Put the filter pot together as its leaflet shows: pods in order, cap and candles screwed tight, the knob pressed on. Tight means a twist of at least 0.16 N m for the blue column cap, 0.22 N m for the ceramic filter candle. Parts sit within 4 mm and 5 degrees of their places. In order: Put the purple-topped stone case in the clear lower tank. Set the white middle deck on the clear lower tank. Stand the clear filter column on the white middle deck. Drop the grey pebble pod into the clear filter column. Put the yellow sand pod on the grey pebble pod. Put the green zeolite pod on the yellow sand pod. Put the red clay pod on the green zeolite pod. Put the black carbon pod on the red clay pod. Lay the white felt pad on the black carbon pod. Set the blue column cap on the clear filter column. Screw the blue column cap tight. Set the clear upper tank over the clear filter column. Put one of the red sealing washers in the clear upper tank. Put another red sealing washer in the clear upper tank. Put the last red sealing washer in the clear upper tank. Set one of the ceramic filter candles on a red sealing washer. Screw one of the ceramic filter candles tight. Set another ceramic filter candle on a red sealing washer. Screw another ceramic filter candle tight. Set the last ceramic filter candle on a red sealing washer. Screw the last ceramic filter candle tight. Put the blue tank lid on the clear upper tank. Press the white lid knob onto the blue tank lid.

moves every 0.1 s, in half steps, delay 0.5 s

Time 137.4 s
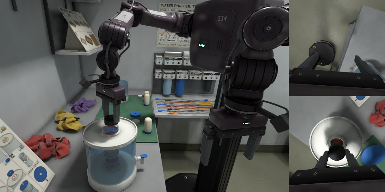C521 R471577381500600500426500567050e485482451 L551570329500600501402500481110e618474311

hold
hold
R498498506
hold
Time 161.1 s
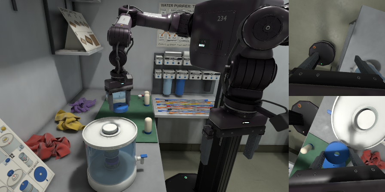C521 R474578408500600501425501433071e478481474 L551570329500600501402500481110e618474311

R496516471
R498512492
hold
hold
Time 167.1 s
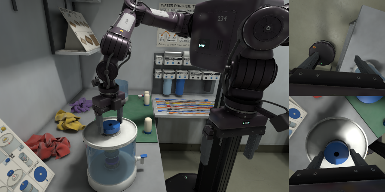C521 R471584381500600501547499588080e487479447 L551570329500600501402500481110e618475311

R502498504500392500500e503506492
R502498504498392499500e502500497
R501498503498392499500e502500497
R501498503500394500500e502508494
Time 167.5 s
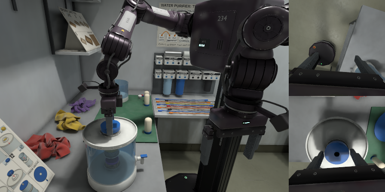C521 R470584382500600500467500595080e487478447 L551570329500600501402500481110e618475311

R502500504500394500500e502508494
R501500503500392500500e503506492
R501498503500392500500e503500495
R502498504498396499500e502500497
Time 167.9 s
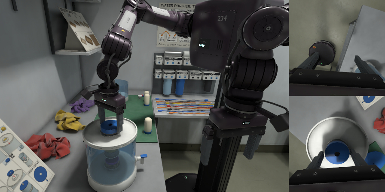C521 R470583382500600500408500540080e487477447 L551570329500600501402500481110e618475311

R502498504498408499500e501508496
R501498503500424500460
R501500503500456500460
R501498503500486500460
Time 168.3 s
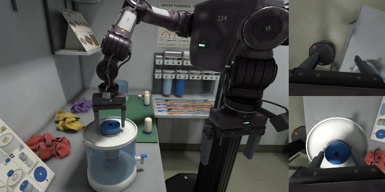C521 R470583381500600500408500460080e488477446 L551570329500600501402500481110e618475311

hold
R502498504499500502460
R502498504499500502490
R502500504500500500490
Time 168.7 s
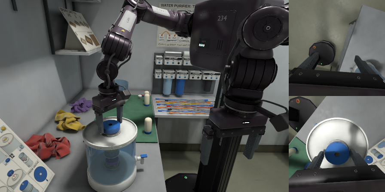C521 R470584381500600500443501418080e488477446 L551570329500600501402500481110e618474311

R502500504500500500490
hold
hold
hold
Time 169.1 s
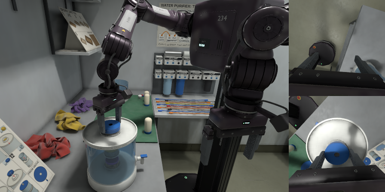C521 R471583381500600500444500417071e488476446 L551570329500600501402500481110e618474311

hold
R501500503500532500500
R501502503500568500500
R501504503499588502500
R501506503499600502500
R501508503500608500500
R501508503500608500500
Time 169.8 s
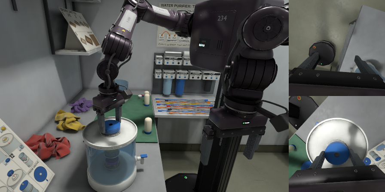C521 R471583382500600501441501419071e488477446 L551570329500600501402500481110e618474311

R501508503499608502500
R502508504500608500500
R502508504502608501500e503518495
R502508504502608501500e501508491
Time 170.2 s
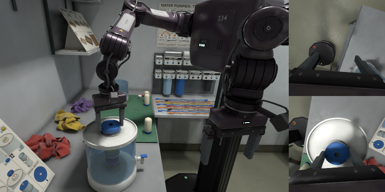C521 R471584381501600500403501476071e486483448 L551570329500600501402500481110e618474311

R502508504502608501500e501510491
R502508504502606501500e506506492
R503508502500608500500e503500492
R503508502501608498500e506506492
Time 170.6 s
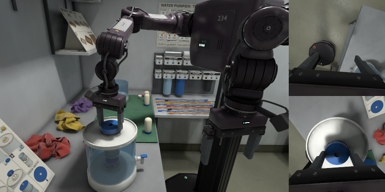C521 R470584382501600500416501555071e484488450 L551570329500600501402500481110e618475311

R503508502501608498500e504506491
R503508502501608498500e501506491
R502508504503608499500e507510490
R502506504501606498500e501510491
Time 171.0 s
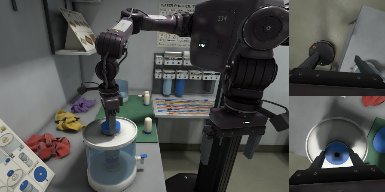C521 R470584382500600499483501599071e484488450 L551570329500600501402500481110e618474311

R502506501501608498500e502508489
R502504501501606498500e503498488
R502502504501594498500
R502500504501576498514e500500493
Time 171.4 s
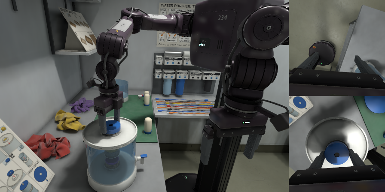C521 R470584382500600499561501579071e484489450 L551570329500600501402500481110e618475311

R502498504498544499509
R502498504500514500500
hold
hold
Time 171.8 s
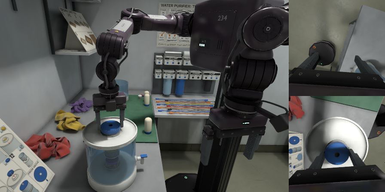C521 R470584381500600500599500512071e484489450 L551570329500600501402500481110e618475311

hold
R501498503498494499500
R501500503498468499500
R501500503500438500500
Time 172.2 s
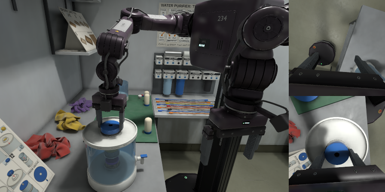C521 R470584382500600500599500484076e485488450 L551570329500600501402500481110e618475311

R501498503500414500500e507478486
R503498502500400500500
R502498504500394500500
R502498504500394500500
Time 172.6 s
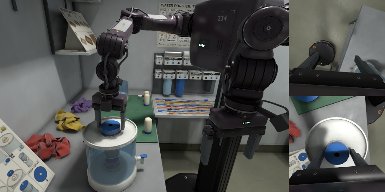C521 R470584382500600500599500489080e484488450 L551570329500600501402500481110e618475311

R501498503497394501500e512470486
R499498504498392499500e510480490
R499498504500392500500e506496492
R501498503499394502500e503504492
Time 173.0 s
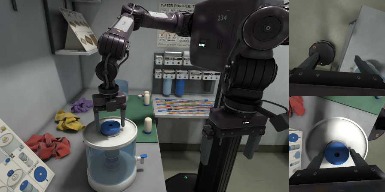C521 R471584381500600500584499554080e486483448 L551570329500600501402500481110e618474311

R501498503499394502500e503504492
R502500504500392500500e503506492
R502500504500392500500e503506492
R502498504498394499500e502508494
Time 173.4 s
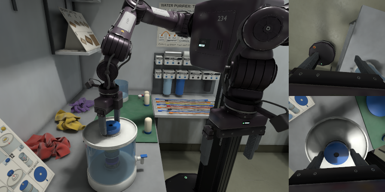C521 R470584382501600500518500598080e487478446 L551570329500600501402500481110e618475311

R502498504498394499500e501502498
R501498503500392500500e503500495
R501498503500392500500e503506492
R501498503500394500500e502508494
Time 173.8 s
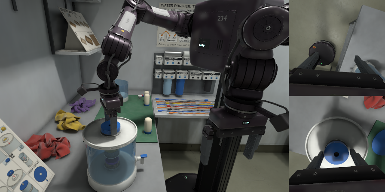C521 R470584382500600500440500580080e487478446 L551570329500600501402500481110e618474311

R501500503500394500500e503500495
R502500504498394499500e503498495
R502498504498406499500e501508496
R499498504500426500460
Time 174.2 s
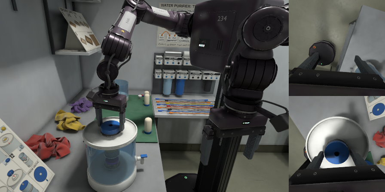C521 R471584382500600500401500510080e487478446 L551570329500600501402500481110e618475311

R501498503500456500460
R502498501500484500460
R502498504500498500460
R502500504499502502490
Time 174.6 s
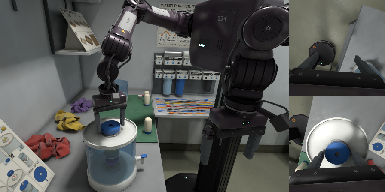C521 R471584382501600500423500436080e487478446 L551570329500600501402500481110e618475311

R502500504499502502490
R501500503500500500490
hold
hold
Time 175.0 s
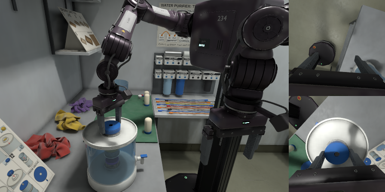C521 R470584381501600500444501417071e488477446 L551570329500600501402500481110e618475311

hold
hold
R502502504499532502500
R502504504499566502500
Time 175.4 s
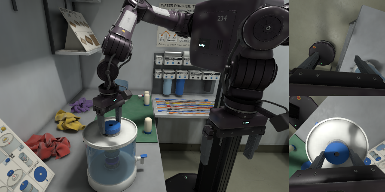C521 R470584381501600501444501417071e488477446 L551570329500600501402500481110e618475311

R501506503500586500500
R501508503500598500500
R501508503499604502500
R501508503499606502500
R501508503500606500500
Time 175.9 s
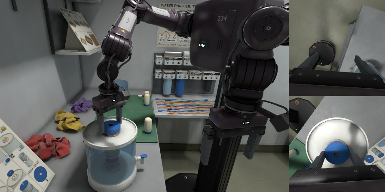C521 R471584382500600500426500433071e487479447 L551570329500600501402500481110e618475311

R501508503500606500500
R501508503500606500500e498520499
R501508503502606501500e503512492
R501510503502606501500e503510492 Le493496500
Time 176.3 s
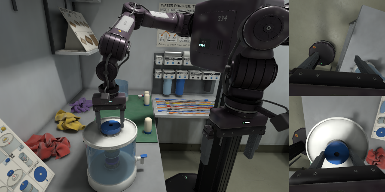C521 R471584382501600500400501504071e485485449 L551570329500600501402500481110e618474311

R499514504500606500500e501512496
R499518504502606501500e504514491
R499522504502606501500e504518491
R499524504500606500500e502518494
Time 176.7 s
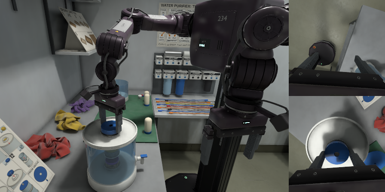C521 R471584381501600500433500575071e485489450 L551570329500600501402500481110e618475311

R499528504501606498500e504518493
R499528504501606498500e503522492
R499526504500606500500e501516496
R499526504500606500500e503514499
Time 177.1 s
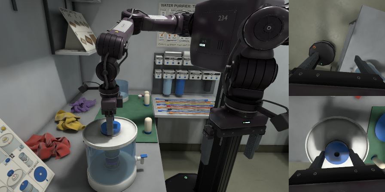C521 R471584381500600500508500600071e485490450 L552570329500600501402500481110e618474311

R499526504501602498500e505512496
R501526506501588498500e502518494
R501524506500570500500e501512496
R501524506500552500500e501508496
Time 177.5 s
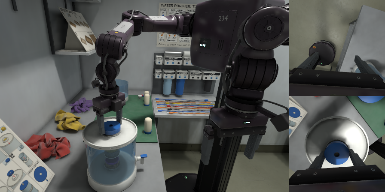C521 R471585381500600500577500564071e485491450 L552570329500600501402500481110e617474311

R501524506501536498500
R501524506501522498500
R503524507503514499500
hold
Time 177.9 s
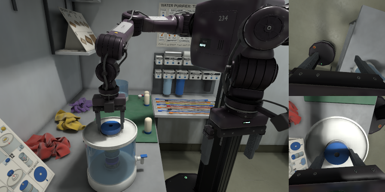C521 R471585381500600499600500504071e485491450 L552570329500600501402500481110e617474311

R503522507500504500500
hold
hold
R503514507
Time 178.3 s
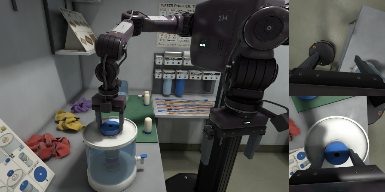C521 R470585381500600500599500486071e485491449 L552570329500600501402500481110e617474311

R503508507e502498497
R503506507e502494494
hold
hold
hold
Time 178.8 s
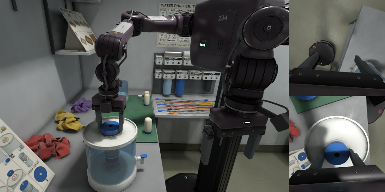C521 R470585381500600499599500485071e485491450 L552570329500600501402500481110e617474311

R503502507501498498514
R503500507501498498511
hold
hold
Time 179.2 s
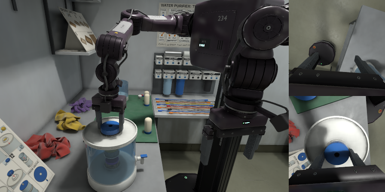C521 R470585381500600499599500484071e484490450 L551570329500600501402500481110e618474311

hold
hold
hold
hold
